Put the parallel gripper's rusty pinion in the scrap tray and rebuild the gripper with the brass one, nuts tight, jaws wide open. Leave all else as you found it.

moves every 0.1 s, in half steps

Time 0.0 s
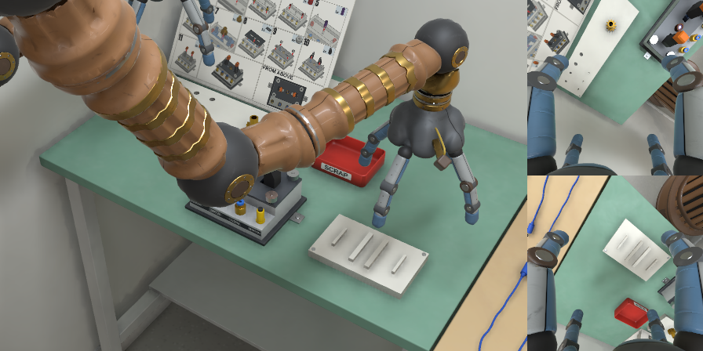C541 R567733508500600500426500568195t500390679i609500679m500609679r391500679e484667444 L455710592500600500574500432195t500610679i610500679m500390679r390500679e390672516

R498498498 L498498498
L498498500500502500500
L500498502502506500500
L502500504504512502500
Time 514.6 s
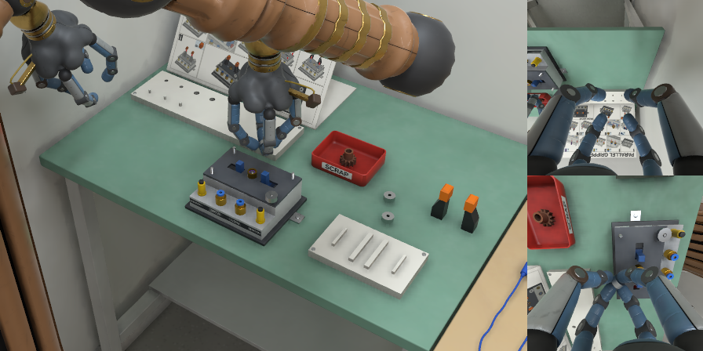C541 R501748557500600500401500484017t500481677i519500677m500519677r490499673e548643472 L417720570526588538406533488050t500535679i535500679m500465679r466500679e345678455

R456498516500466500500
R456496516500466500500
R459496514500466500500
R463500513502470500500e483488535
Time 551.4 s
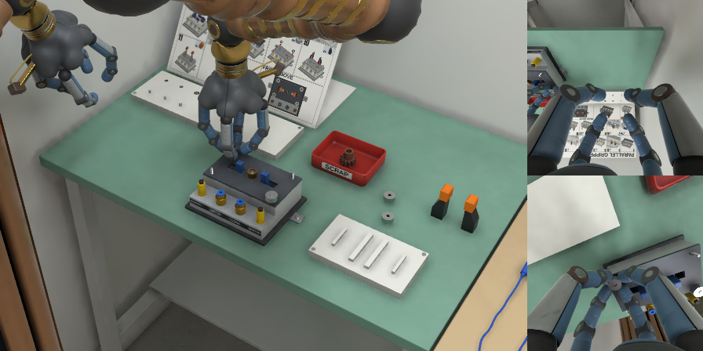C541 R487756564501600499481500402022t500480679i520500678m500521679r479500679e539635490 L417720570526588538406533488050t500535679i535500679m500465679r466500679e345678455

Rt500513493i483500490m500483490r518500490
Ri484500491m500484491
Ri485500492r516499491
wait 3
R500496498500508500500
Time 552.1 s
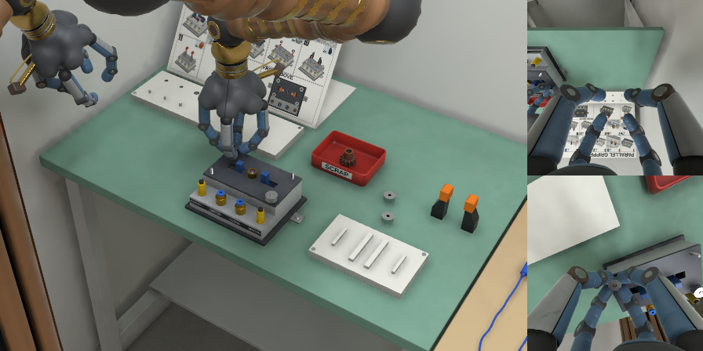C541 R487756564501600499480500402018t500481678i518500677m500519677r481501678e539635490 L417720570526588538406533488050t500535679i535500679m500465679r466500679e345678455

R500496496500528500500
R500496496502552500500
R500496498502576500500
R500496498500594500500e494534477
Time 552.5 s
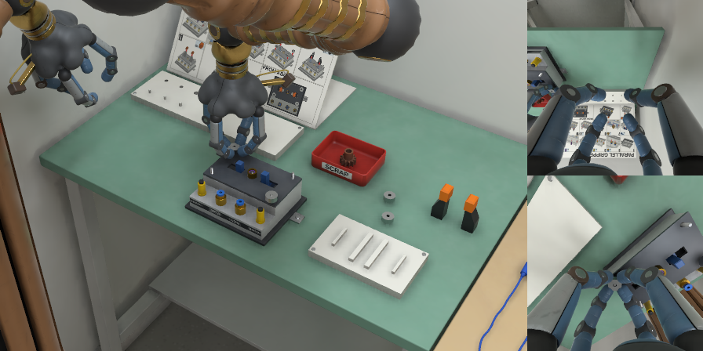C541 R487756564500600500446500416018t500481678i518500677m500519677r481501678e539640486 L417720570526588538406533488050t500535679i535500679m500465679r466500679e345678455

R500498498500600500500e492534479
R500498498500602500500e490536475
R500498498500602500500e486538473
R500498498500600500500e484540474
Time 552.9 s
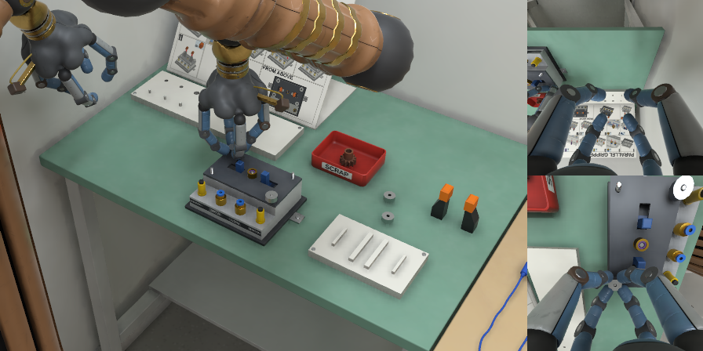C541 R487756564499600499401499487018t500482678i518500677m500519677r481501678e537648481 L417720570526588538406533488050t500535679i535500679m500465679r466500679e345678455

R500496498500600498500e482540474
R500496500500600498500i485502492m500485492r516497491e478540474
R502496500500600500500e476540474
R502496498500602500500e476540474
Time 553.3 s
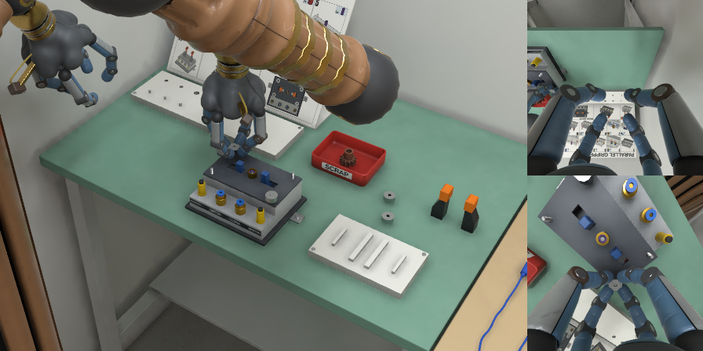C541 R487756564499600499420500560018t500482678i519500678m501519677r481501677e532657475 L417720570526588538406533488050t500535679i535500679m500465679r466500679e345678455

R502498498500602498500e472540475
R502498498500600498500e468538475
R500496498502600498500e466538477
R500496498502600498500i484502490m499484491r515496491e464538477
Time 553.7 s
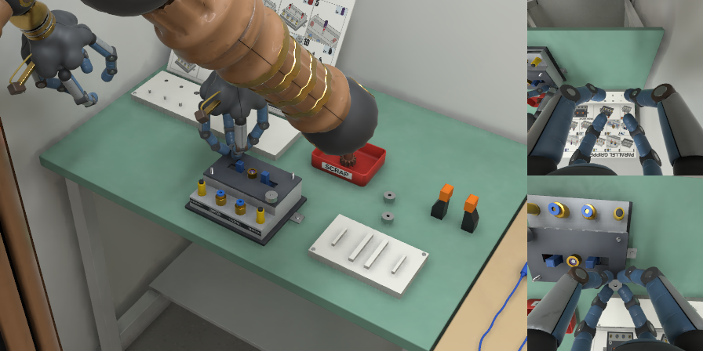C541 R486756564499600500485500599018t500482678i519500678m501519677r481501677e525666469 L417720570526588538406533488050t500535679i535500679m500465679r466500679e345678455

R500498498500600498500e462536480
R500498498500602498500e459534482
R502496498500602498500e457532482
R502496500500600500500e457530484
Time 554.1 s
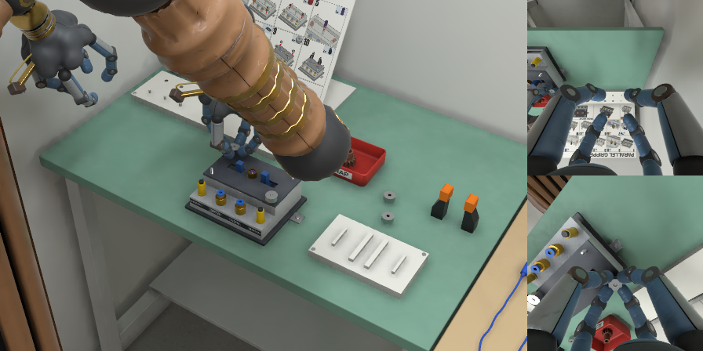C541 R486756564499600500559501581018t500482678i519500677m501519677r481500677e516674464 L417720570526588538406533488050t500535679i535500679m500465679r466500679e345678455

R500498498502600498500e459528486
R500498498502600498500i484503491m499486492e459524488
R500496498500600498500e459522490
R500496498500600498500e461520492
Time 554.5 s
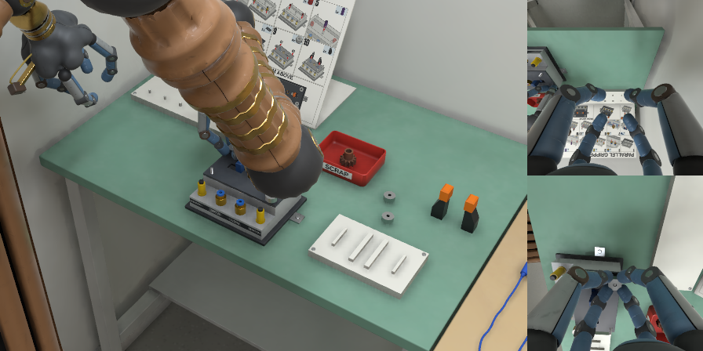C541 R486756564500600500599500517018t500481678i518500677m500519677r481500677e507680462 L417720570526588538406533488050t500535679i535500679m500465679r466500679e345678455

R500496498500600498500e463516493
R500496498502600498500e464514495
R500496498502600498500e468512495
R500496498500600500500e472510497
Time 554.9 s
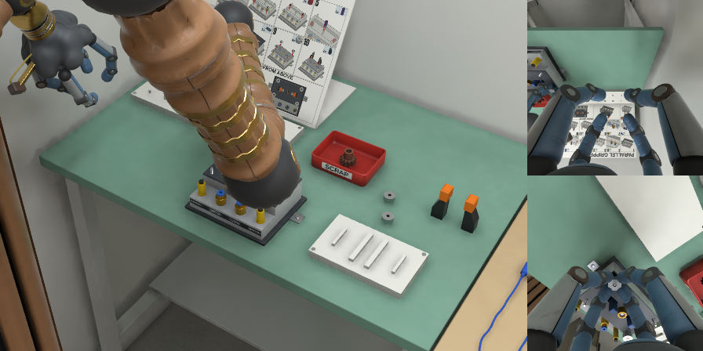C541 R487756564500600500582500443018t500481678i518500677m499519677r481500678e499683460 L417720570526588538406533488050t500535679i535500679m500465679r466500679e345678455

R500496498500602500500t500512493m501486493e474508500
R500496498500594498500
R500498498500572498500
R500498498500548498500
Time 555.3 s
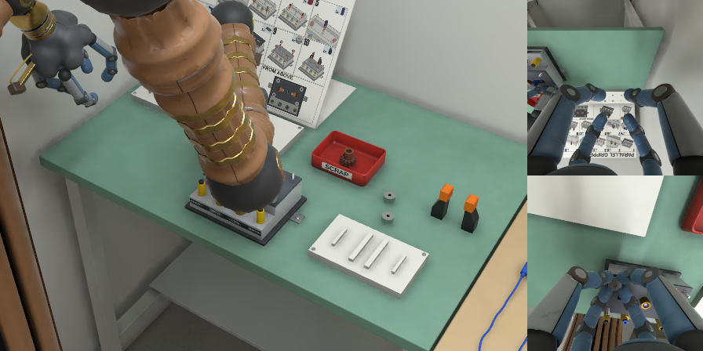C541 R487756564500600500533500406018t500482678i518501677m499519678r481500678e494685460 L417720570526588538406533488050t500535679i535500679m500465679r466500679e345678455

R500498496500522498500i485502492m502485492
hold
R500498498502500500500
hold
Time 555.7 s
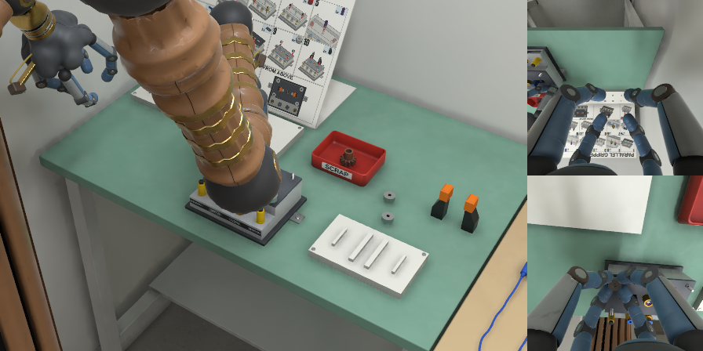C541 R487756564500600500527500404018t500482678i518501677m499519678r481500678e493685460 L417720570526588538406533488050t500535679i535500679m500465679r466500679e346678455

hold
Rt500507496i491501495m502491495r510499495
Rt500501499i498500499m500498499r502500499
Rt500499500i501500500m500501500r499500500
Rt500499500i501500500m500501500r499500500
Rt500498500i502500500m500502500r498500500
hold
Ri502500500m500502500
Ri501500500
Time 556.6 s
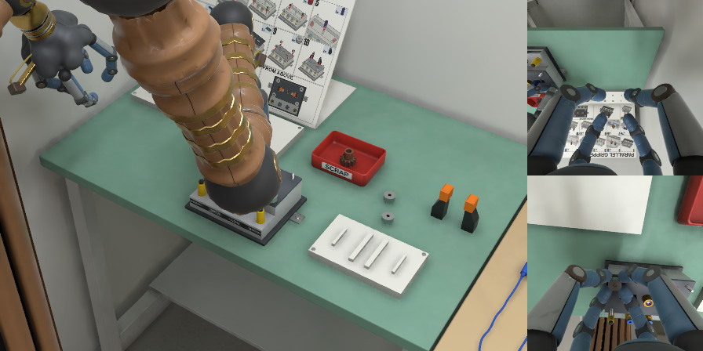C541 R487756564500600500528500404023t500478678i521500677m499522678r477500678e493685460 L417720570526588538406533488050t500535679i535500679m500465679r466500679e346678455

R500498496
R500494496m501502500r501500500
R500494496500500500500
R500494498t500499500i501500500r500499500
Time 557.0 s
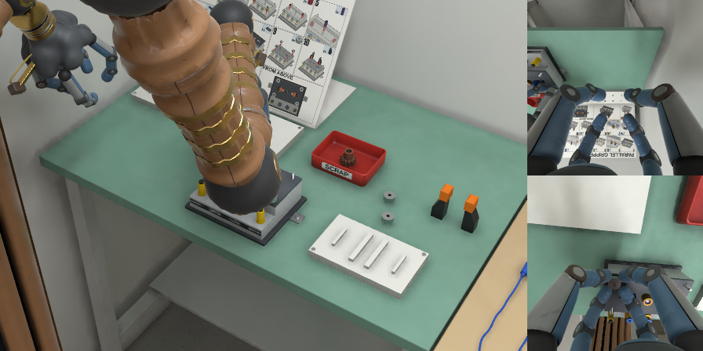C541 R487756564500600500528500404025t500478678i521500677m500523678r478500678e493685460 L417720570526588538406533488050t500535679i535500679m500465679r466500679e345678455

R498494498500492500500
R498496498500472500500t500499500m500499500
R500498498500448500500t500499500m500500501r499500500e518494504
R500498498500422500500t500499500i502500501e526492502
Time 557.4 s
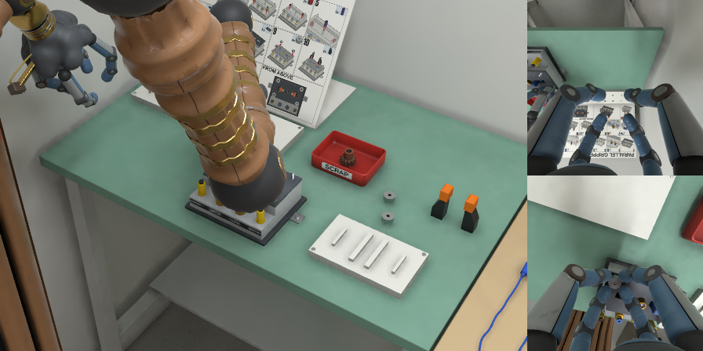C541 R487755564501600500554500416027t500477678i522500677m500523678r477500678e494685460 L417720570527588538406533488050t500535679i535500679m500465679r466500679e345678455

R500498498500406500500t500498501m500501501r498500501e528490503
R500498496500400500500i502500501e530490503
R500498498500400502500e534488505
R500498498500400502500e535486507
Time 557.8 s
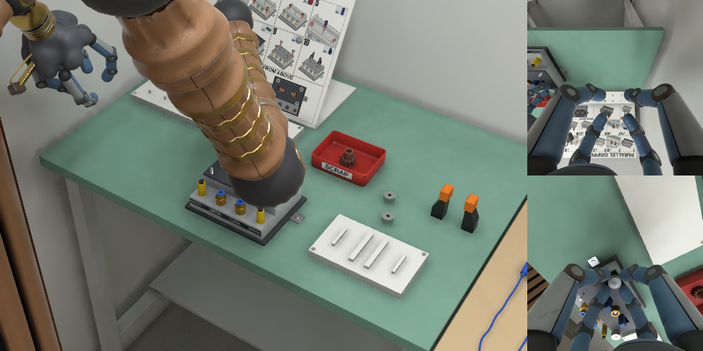C541 R487755564501600500595500468029t500475679i524500678m500524679r476500679e501683460 L417720570527588538406533488050t500535679i535500679m500465679r466500679e345678455

R500498498500400500500e537484507
R500496498500400500500m500501500e539480510
R500498498500398502500e541478512
R500498498500398502500e543476514
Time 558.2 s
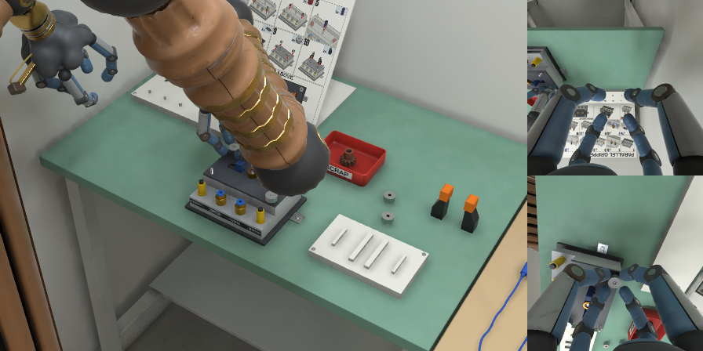C541 R487755564500600501585499552030t500475679i524500678m500525679r476500679e509679462 L417720570527588538406533488050t500535679i535500679m500465679r466500679e345678455

R500498498500400500500e543474516
R500498498500400500500e543470518
R500498496498400502500e544466520
R500498496498400502500e544464522
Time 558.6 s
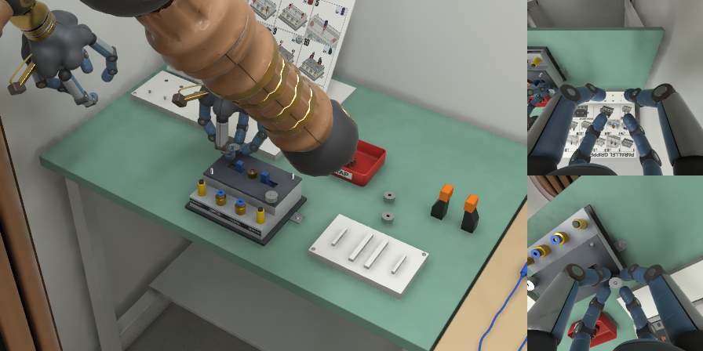C541 R487755564500600500524500597030t500475679i524500678m500525679r476500679e519672465 L417720570527588538406533488050t500535679i535500679m500465679r466500679e345678455

R500498498500400502500e542464522
R500498500500400502500e538462524
R500498498500400500500e536460525
R500498498500400500500e534458527
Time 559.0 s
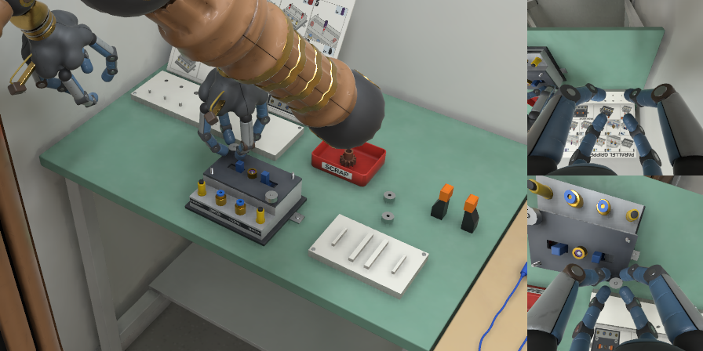C541 R487755564500600500450500586030t500475679i524500678m500525679r476500679e527664470 L417720570526588538406533488050t500535679i535500679m500465679r466500679e345678455

R498496498500400502500e531458529
R498496498498400502500e529458529
R500498498500400500500e525458528
R500498498500400500500e523456528
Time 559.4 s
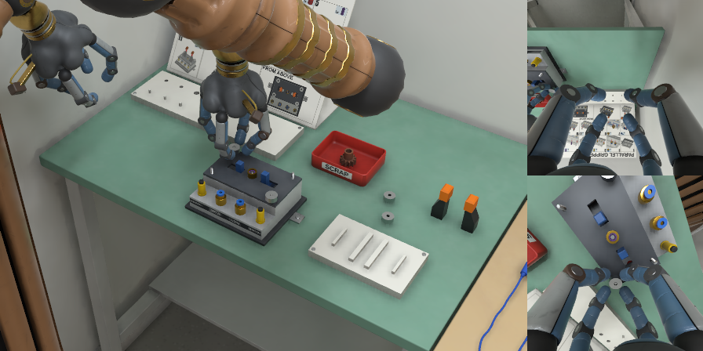C541 R487755564500600500404500527030t500475679i524500678m500525679r476500679e534655476 L417720570526588538406533488050t500535679i535500679m500465679r466500679e345678455

R500496498500400502500e520456528
R500496498500400502500e516458528
R500498498500400500500e513460529
R498498498500400500500e511462529
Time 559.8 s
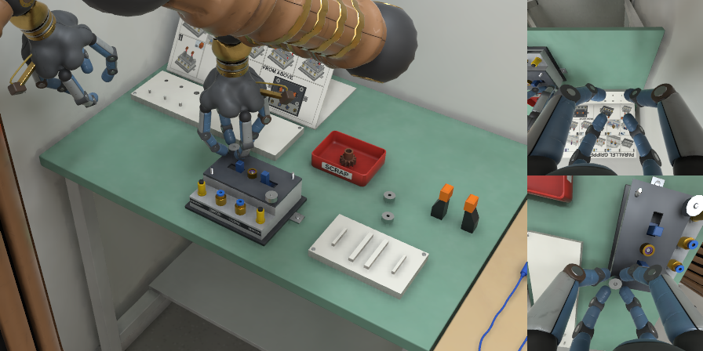C541 R487755564500600500412500452030t500475679i524500678m500525679r476500679e538645482 L417720570526588538406533488050t500535679i535500679m500465679r466500679e345678455

R498496498500400500500e510462527
R500496498500398500500e508462527
R500498498500406500500e504466524
R500498498500428502500e502474518
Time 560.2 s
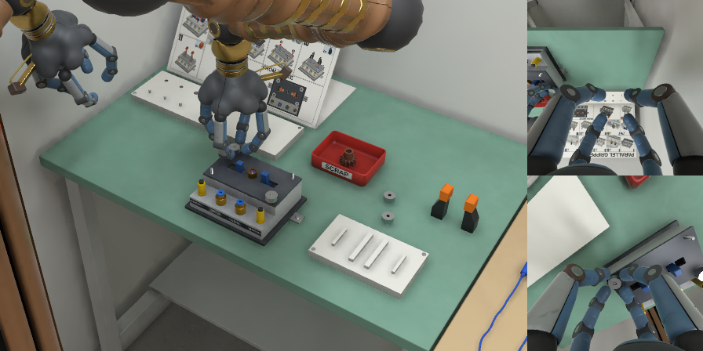C541 R487755564501600500460500408030t500475679i524500678m500525679r476500679e540637488 L417720570526588538406533488050t500535679i535500679m500465679r466500679e345678455

R500500498500452502500
R500502498500478500500
R500502498
R500504498
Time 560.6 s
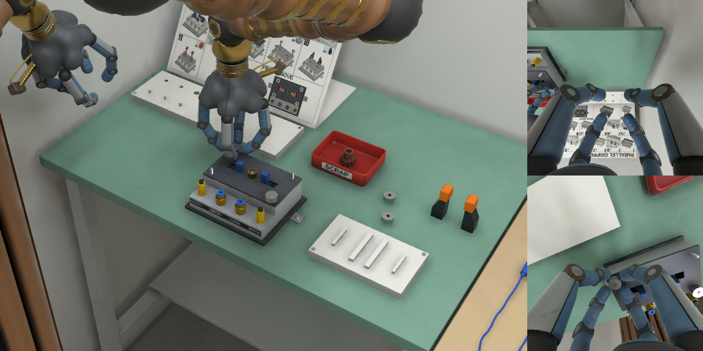C541 R487755564501600500481500402030t500475679i524500678m500525679r476500679e540635490 L417720570526588538406533488050t500535679i535500679m500465679r466500679e345678455

hold
R500500496
hold
hold
Rt500502500i499500501m500499500r502500500
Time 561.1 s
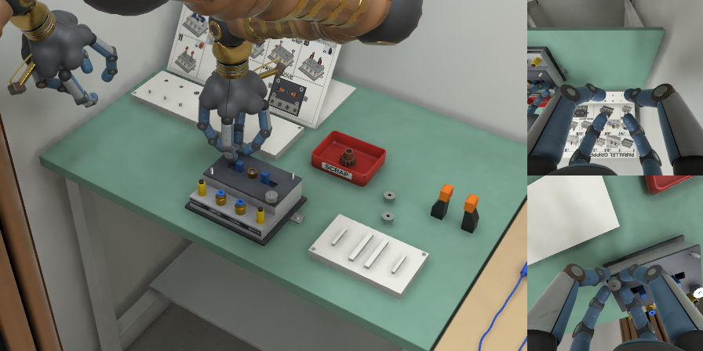C541 R487756564500600500481500402030t500475679i524500678m500525679r476500679e540635489 L417720570526588538406533488050t500535679i535500679m500465679r466500679e345678455

Rt500506500i496500501m500495500r505500500
Ri495500500r506500500
Rt500505500i495500500m500495500
Rt500503498i496500498m500497498r505500498
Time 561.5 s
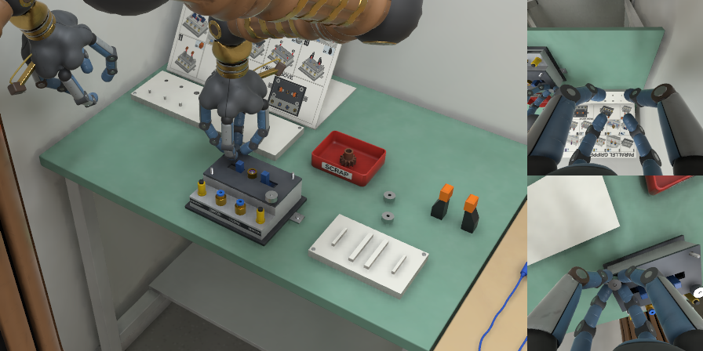C541 R487756564500600500481500402021t500480680i519500679m500521679r479500680e540635489 L417720570526588538406533488050t500535679i535500679m500465679r466500679e345678455

Rt500508495i489500494m500489494r512500493
Rt500513493i484500491m500483491r518500490
Rt500509496i489500495m500488495r514500493
Rt500509496i489500494m500488494r514500493
hold
R498498498i490500495m499489494
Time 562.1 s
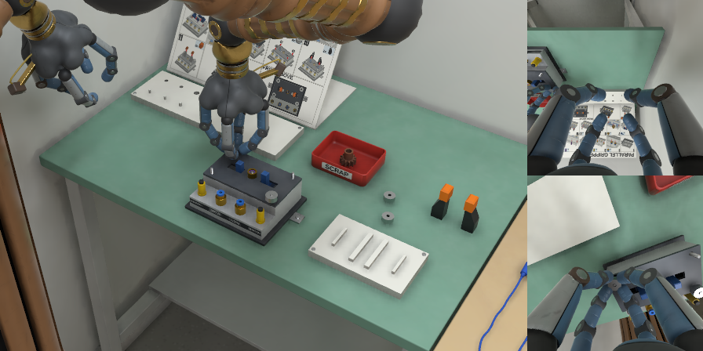C541 R487756564500600500481500402017t500482679i517500678m500519678r481500679e540635489 L417720570526588538406533488050t500535679i535500679m500465679r466500679e345678455

R498498498500516500500t500508496i491500496m499490495r513500494
R498498498500540500500m499491495r512500494
R498498498500566500500
R498498498500588500500i490500495m498490495e496532480
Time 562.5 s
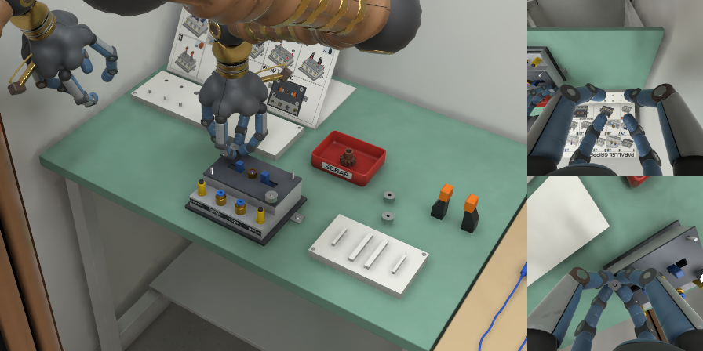C541 R487756564500600499453500411017t500482679i517500678m501519678r481501679e539639487 L417720570526588538406533488050t500535679i535500679m500465679r466500679e345678455

R498498498500598500500i489500494m498489494r513499493e494534477
R498500498500600500500e490538475
R498500498500602500500e486538473
R500498498500602498500i490501495m498490495r512499494e484540472
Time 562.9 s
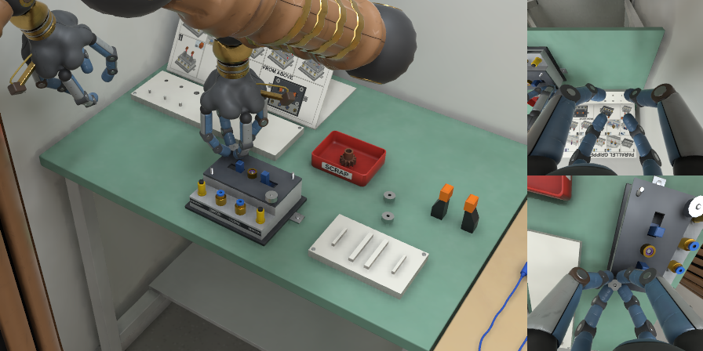C541 R487756563499600499405499468017t500482679i517500678m501519678r481501679e537647481 L417720570526588538406533488050t500535679i535500679m500465679r466500679e345678455

R500498498500600498500e482542474
R500498500500600500500e480540474
R500500500500600500500e478540474
R500500500502600498500e474540476
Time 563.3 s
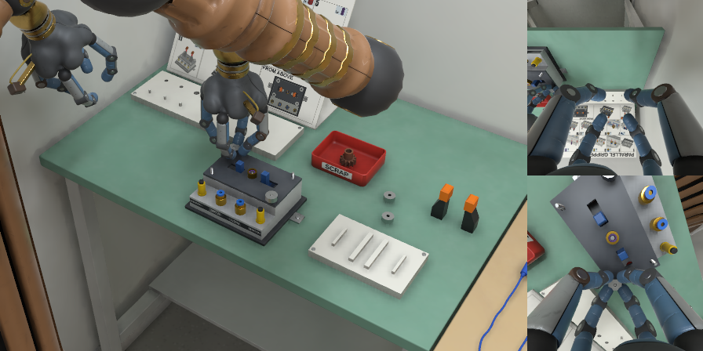C541 R487756563499600499406499535017t500482679i518500679m501520678r481501679e533656475 L417720570527588538406533488050t500535679i535500679m500465679r466500679e345678455

R500498500500602498500t500507497i490501495m497490495r511498495e472542475
R502500500500602498500e468540475
R502500500500600498500i491501495e466540475
R502500500502600498500t500506497i492501496m497492496r509498495e464538477
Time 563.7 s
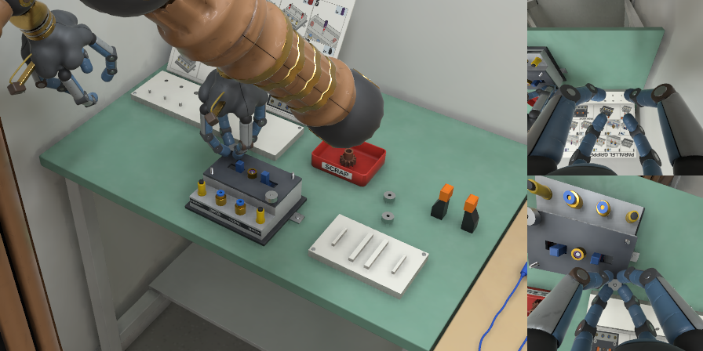C541 R486756563499600499457500590018t500482679i518500679m501519678r481500679e526665470 L417720570526588538406533488050t500535679i535500679m500465679r466500679e345678455

R502500498502602498500t500505497i493502496m497493497r508498496e462538476
R500502498500600500500i494500497m500494498r506500497e460536480
R502500498500600500500m501495498e457534482
R500500498500600498500i493500497m501494497e457532484
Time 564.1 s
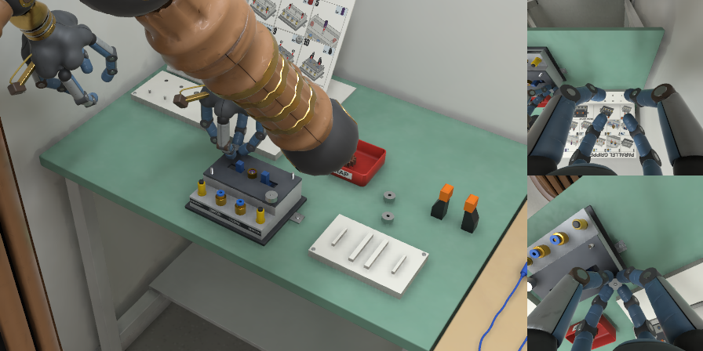C541 R487756564499600500542501591017t500482679i518499679m501518678r482501679e518673465 L417720570526588538406533488050t500535679i535500679m500465679r466500679e345678455

R500500498500600498500t500506497i493502496r506499497e457530486
R500500498500602498500i492503496m499494497e457528488
R500500498500602498500r507498497e457524490
R500500498500600498500i491503496m499494497e459520490
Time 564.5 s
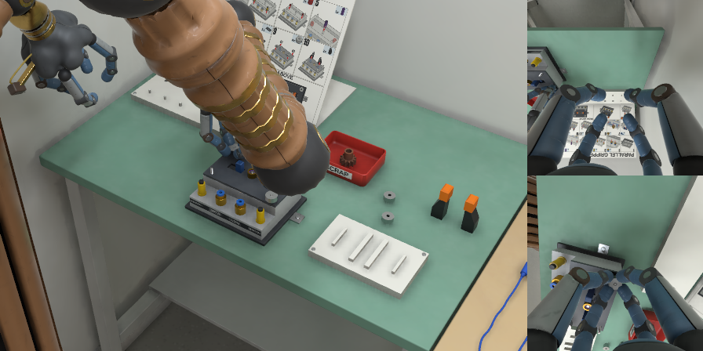C541 R486756564499600500594501535017t500482679i518499678m501518678r482501679e508679462 L417720570526588538406533488050t500535679i535500679m500465679r466500679e346679455

R500500498500600498500r507498496e461518492
R500500498500600498500i492503496e465516493
R500500498500600498500e466514495
R500500498500600498500e468512495
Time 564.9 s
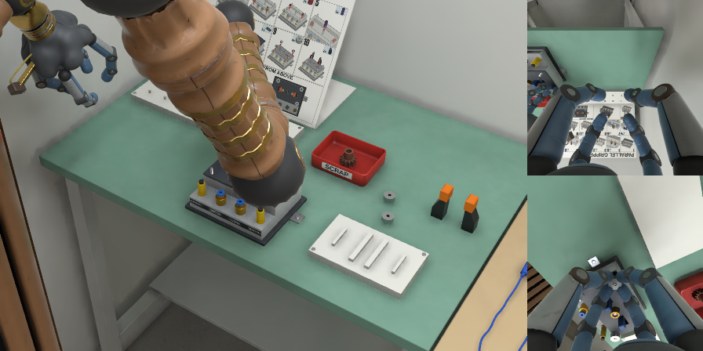C541 R486756564500600500592500460017t500482679i517499678m500518678r482500679e500683461 L417720570526588538406533488050t500535679i535500679m500465679r466500679e346679455

R500498498500600498500e470510495
R500498496500600498500e474508498
R500500496500584498500e480506498
R500500496502562498500e486504499
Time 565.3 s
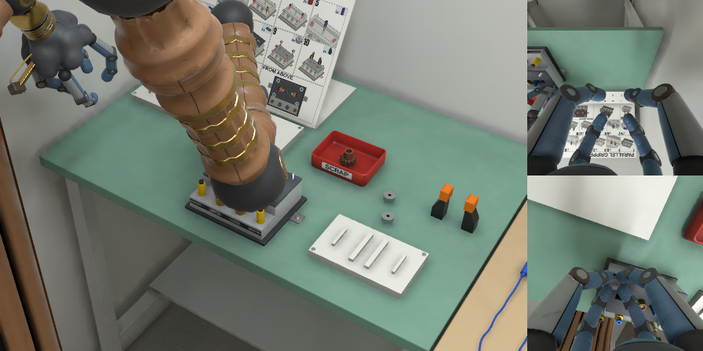C541 R487756564500600499542499409017t500482679i517499678m500518678r481500679e494685460 L417720570526588538406533488050t500535679i535500679m500465679r466500679e346679455

R500498496502534498500t500507497i492502496m502493497r509499496e492502499
R500498498500512500500
hold
Rt500506497i493502496m501494497r508498496
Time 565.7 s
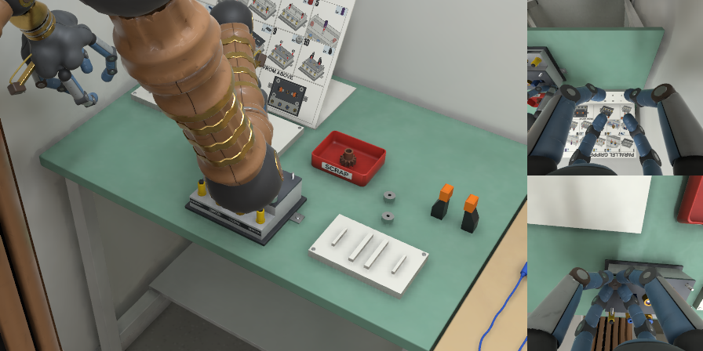C541 R486756564500600500527500404017t500482679i517499678m500518678r482500679e493685460 L417720570526588538406533488050t500535679i535500679m500465679r466500679e346678455

Rt500504497i494502497m501495497r506498497
Rt500502499i498501499m500498499r502499499
Rt500499500i501500500m500501500r499500500
Rm500501500r499500500
R500500496t500498500i502500500m500502500r498500500
Rt500498500i502500500m500502500r498500500
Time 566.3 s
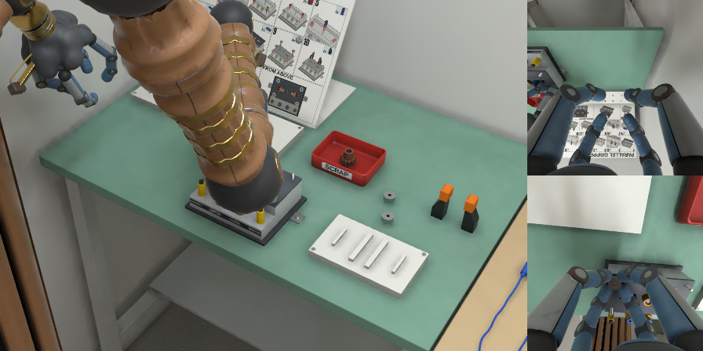C541 R487756564500600500528500404023t500478680i520499679m500521679r478501680e493685460 L417720570526588538406533488050t500535679i535500679m500465679r466500679e346678455

Rt500496500i504500500m500504500r496500500
Rt500497499i504501500
hold
Rm500504501r499499500
hold
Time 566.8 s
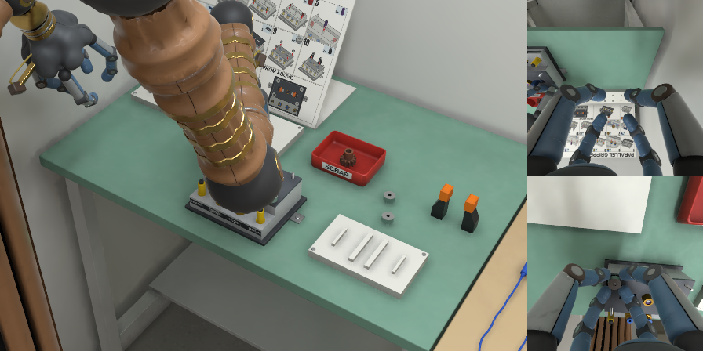C541 R487756564500600500528499404027t500476679i524499679m500522678r476500679e493685460 L417720570526588538406533488050t500535679i535500679m500465679r466500679e346678455

R500496498m500504502
R500494498m499504502
R500492498m499504502
R500494498502498500500m500501500
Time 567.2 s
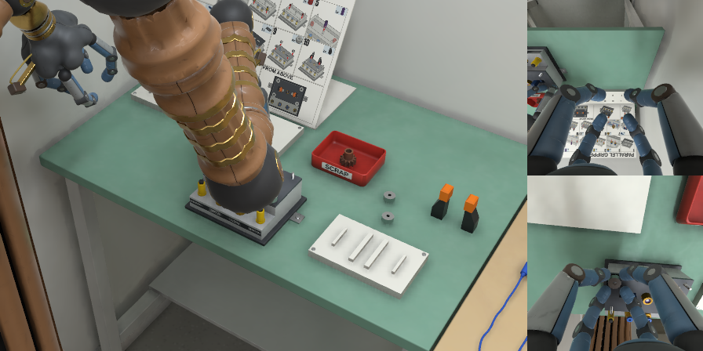C541 R487755564500600500528500404031t500476679i524499679m500526680r476500679e493685460 L417720570526588538406533488050t500535679i535500679m500465679r466500679e345678455

R500496498500482500500m500499499
R500498496500462500500
R500498498500436500500
R500498498500412500500
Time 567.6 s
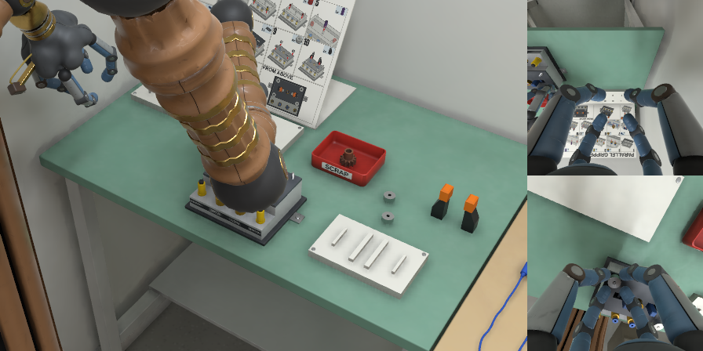C541 R487755564501600500562499421030t500475679i524500679m500525679r476500679e495685460 L417720570527588538406533488050t500535679i535500679m500465679r466500679e345678455

R500498498500400500500e532490503
R500498498500400500500e536488503
R500498498500400502500e536486505
R498498496500400502500e536484505
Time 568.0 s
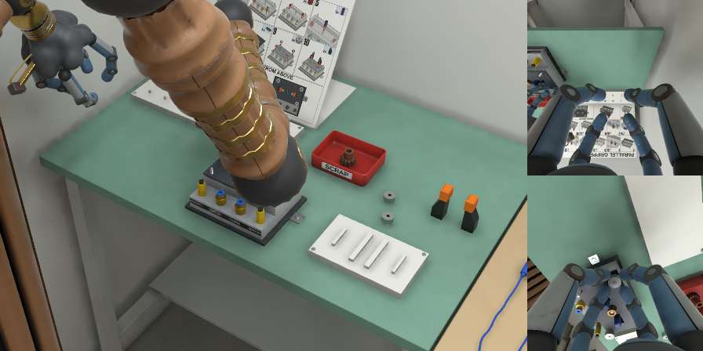C541 R487755564501600500599500487030t500475679i524500679m500525679r476500679e501682460 L417720570527588538406533488050t500535679i535500679m500465679r466500679e346678455

R500498498500400500500e537482507
R500500498500400500500e539480510
R500500498500400502500e543478512
R500498498500400502500e545474514
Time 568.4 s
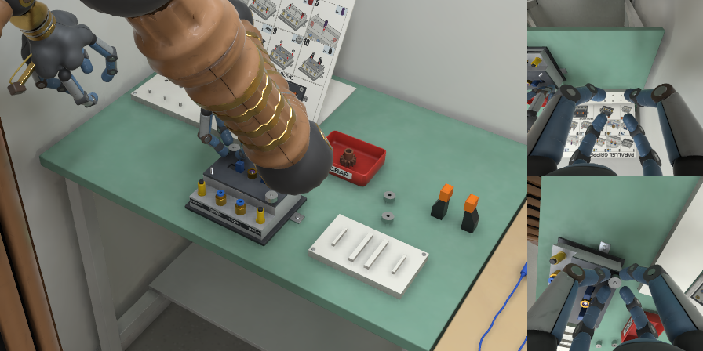C541 R487755564500600501580499560030t500475679i524500679m500525679r476500679e510678462 L417720570527588538406533488050t500535679i535500679m500465679r466500679e345678455

R500496498500398500500e545470516
R500496498500398500500e544468520
R500498498498400502500e542466522
R500498498498400502500e540464524
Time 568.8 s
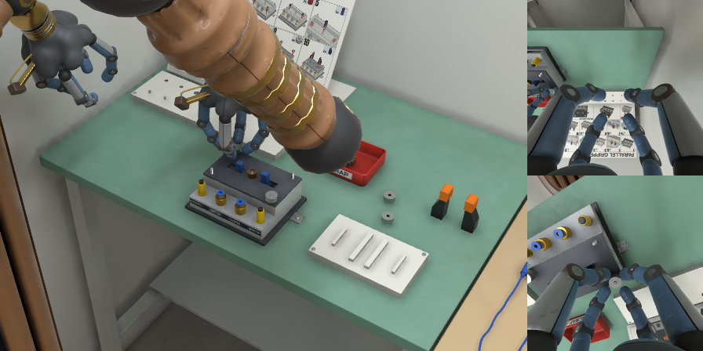C541 R487755564500600501524499597030t500475679i524500679m500525679r476500679e520672466 L417720570526588538406533488050t500535679i535500679m500465679r466500679e345678455

R500498498500400502500e540462524
R500498498500400502500e540460526
R500498498500400500500e536460527
R500498498500400500500e531460529
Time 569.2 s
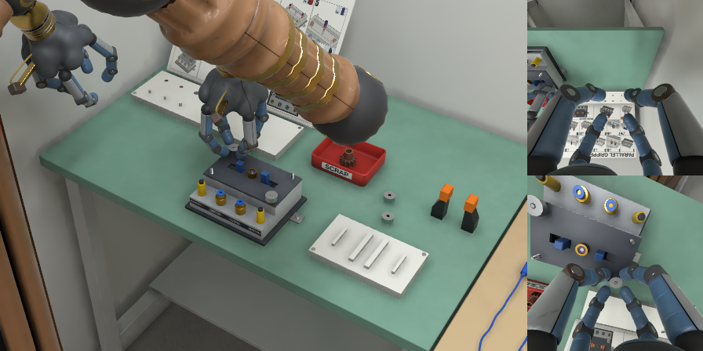C541 R487755564500600500442500581030t500475679i524500679m500525679r476500679e528663471 L417720570526588538406533488050t500535679i535500679m500465679r466500679e345678455

R498498498500400502500e529458529
R498496498500400502500e527456531
R498496498500400500500
R500496498500400500500
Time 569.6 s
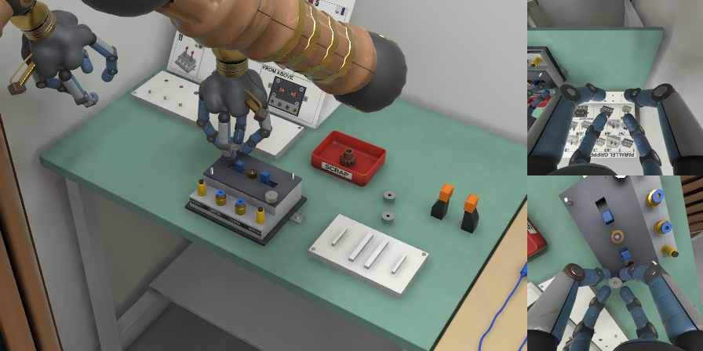C541 R487755564500600500402500517030t500475679i524500679m500525679r476500679e535654477 L417720570526588538406533488050t500535679i535500679m500465679r466500679e345678455

R500498498500400500500
R500498498500400500500e515458532
R498498498498398500500e513456533
R500498498498398500500e511458529
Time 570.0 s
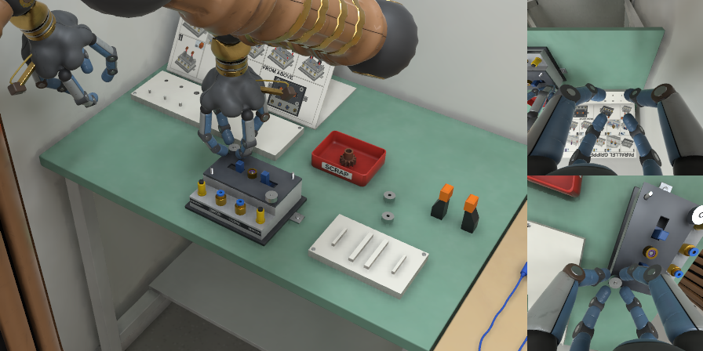C541 R487755564501600499418500443030t500475679i524500679m500525679r476500679e538644483 L417720570526588538406533488050t500535679i535500679m500465679r466500679e345678455

R498498498500400502500e510462527
R498496498500402502500e508462525
R500496496500418500500e504470520
R500498498500438500500e501478514
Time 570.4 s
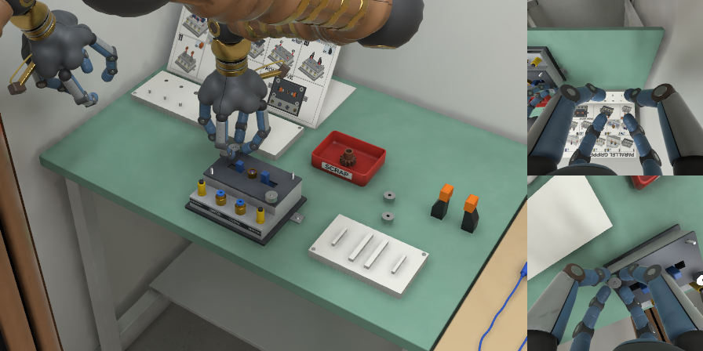C541 R487755564501600500466500406030t500475679i524500679m500525679r476500679e540636488 L417720570526588538406533488050t500535679i535500679m500465679r466500679e345678455

R498502496500466502500
R500502498500488500500
R500504496
R500502498
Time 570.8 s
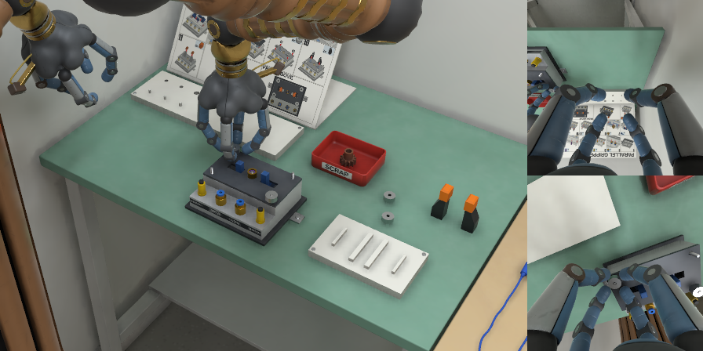C541 R486756564501600499482500402030t500475679i524500679m500525679r476500679e539635490 L417720570526588538406533488050t500535679i535500679m500465679r466500679e345678455

R500502498
hold
hold
Rt500501500i498500500m500499500r502500500
Rt500507500i493500500m500493500r506500500
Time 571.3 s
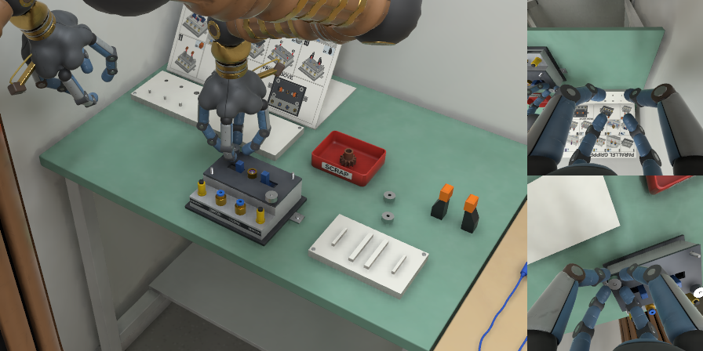C541 R487756564501600499481500402029t500476679i523500679m500525679r476500679e539636490 L417720570526588538406533488050t500535679i535500679m500465679r466500679e345678455

Rt500511500i490500500m500489500
Rt500505500i495500500m500493500r506500500
Rt500503498i496500498m500496498r505500498
Rt500515492i480500488m500479488r522500488
